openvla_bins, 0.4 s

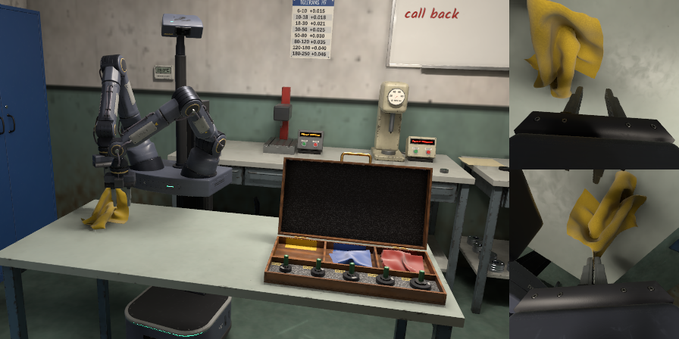R -609 54 1766, -3 97 24, -83 11 -55, 2. L -520 131 1657, -3 95 31, 99 -2 15, 41. Base. Camera 636, 3 -97 -24

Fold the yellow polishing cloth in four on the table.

128 128 128 128 128 128 1 111 140 142 132 177 141 103 128 128 128
